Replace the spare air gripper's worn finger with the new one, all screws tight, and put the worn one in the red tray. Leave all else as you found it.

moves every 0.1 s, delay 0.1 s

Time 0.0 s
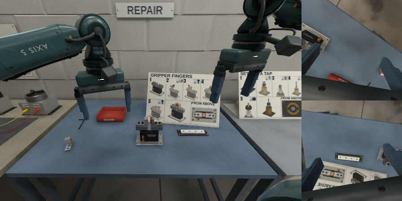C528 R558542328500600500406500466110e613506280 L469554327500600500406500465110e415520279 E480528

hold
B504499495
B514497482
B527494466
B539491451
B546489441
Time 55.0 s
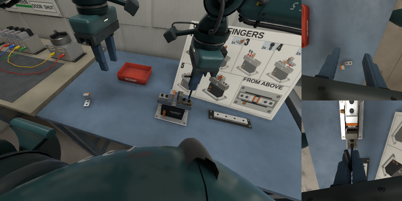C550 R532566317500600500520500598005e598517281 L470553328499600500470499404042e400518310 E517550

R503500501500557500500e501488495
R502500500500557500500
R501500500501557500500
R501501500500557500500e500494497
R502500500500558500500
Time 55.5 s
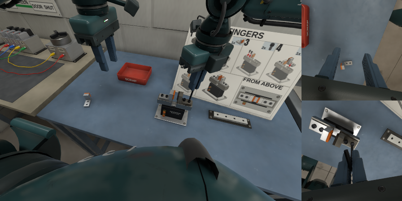C550 R534567317500600501596500528005e598512279 L470553328499600500470499404042e400518310 E517550

R502500500500557500500
R501501500500557500500
R500501500500557500500
R500501500500557500500
R500502499500557500500
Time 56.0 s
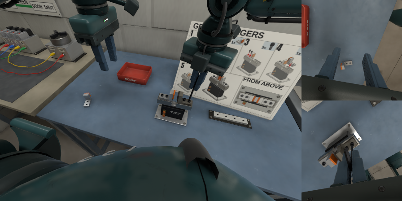C550 R534567317500600500569500427005e598507277 L470553328499600500471499404042e400518310 E517550

R500501499500544500500
R500500499500521500500
hold
hold
R501501501
hold
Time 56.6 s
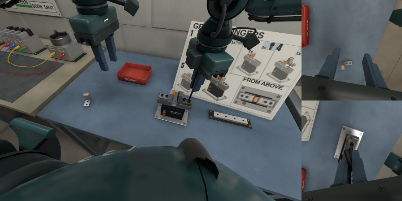C550 R535567317500600500524500403005e597504275 L470553328499600500470499404042e400518310 E517550

R501502500
R501502500
R500503500
R500504500
R500504500
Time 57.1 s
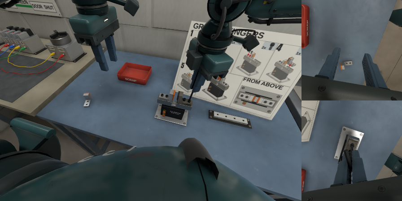C550 R535569317500600500525500403005e597504275 L470553328499600500470499404042e400518310 E517550

R500504500
hold
hold
R500502500500476500500
R500502501500451500500
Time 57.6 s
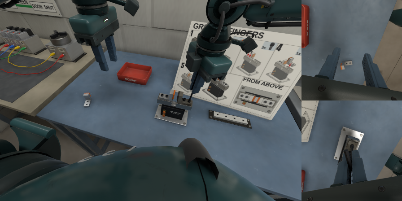C550 R535570317500600500525500403005e597505276 L470553328499600500470499404042e400518310 E517550

R500502501499442500500
R500502501499442500500e502511504
R500502500500442500500
R500502500500442500500
R500501500500442500500
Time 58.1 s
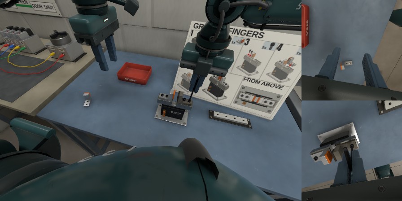C550 R535569318500600500595500470005e599510278 L470553328499600500471499404042e400518310 E517550

R500501500500442500500
R500501499500441500500
R500502498500442499500e501509503
R500502498500442499500
R500502498499441499500
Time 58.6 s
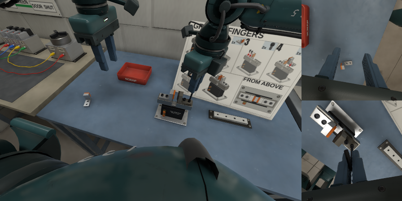C550 R534569317500600501571500571005e599517280 L470553328499600500470499404042e400518310 E517550

R501502498499441500500
R501502498499442500500e502507501
R501502498500442499500
R501502498500442499500
R502501499499442499500
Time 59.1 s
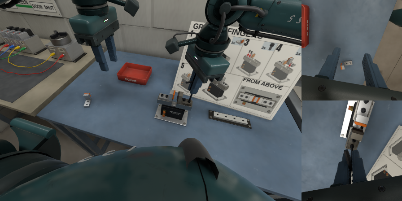C550 R533570316499600501469499595005e600521281 L470553328499600500470499404042e400518310 E517550

R502501500499442500500
R502501500500441500500
R502501500500442500500
R502501500500442500500e501505500
R502501500500442500500
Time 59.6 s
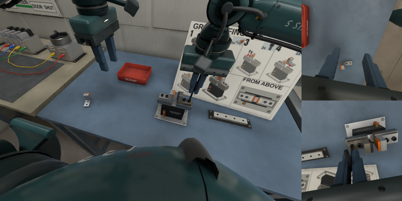C550 R534570316499600500401499515005e600526282 L470553328499600500471499404042e400518310 E517550

R502502501500442500500
R502502501500446499500
R501500500500469499500
R501497499500493500500
R501495499500503500500
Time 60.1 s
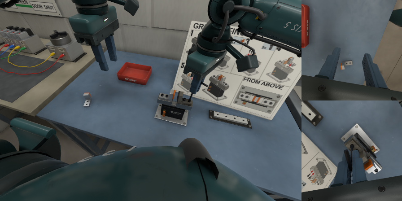C550 R535569316500600499428500431005e600529282 L470553328499600500471499404042e400518310 E517550

R501493499500508500500
R499495500500523500500
R498498500500539500500
R499500500500551500500e500490498
R499500500500556500500
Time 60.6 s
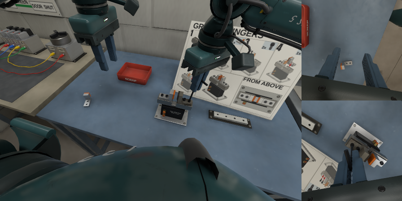C550 R535567316500600500409500459005e600527282 L470553328499600500471499404042e400518310 E517550

R499500500500558500500
R499500500500558500500
R499500500500558500500
R499500501500559500500
R499500501500559500500e500489497
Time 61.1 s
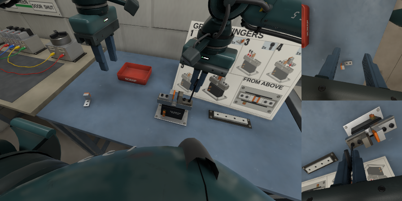C550 R534567316500600500422500562005e600522281 L470553328499600500470499404042e400518310 E517550

R500500501500559500500
R500500501500558500500
R500500501500558500500
R500500501500558500500
R500500501501559500500e499488496
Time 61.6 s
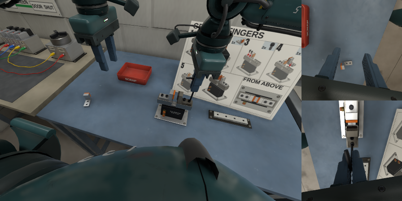C550 R534567316500600500521500598005e599517280 L470553328499600500470499404042e400518310 E517550

R501500501501558500500
R501500501500558500500
R501501501500558500500
R501501500500559500500
R501500500500558500500e498486495
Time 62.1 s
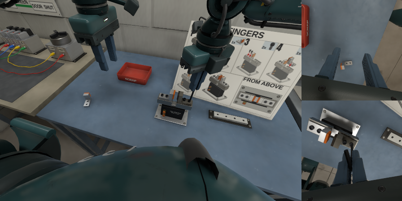C550 R534568317500600501597500524005e599512278 L470553328499600500471499404042e400518310 E517550

R501499500500558500500
R501499500500559500500
R501500499500558500500
R501501499500558500500
R500501499500555500500e495485494
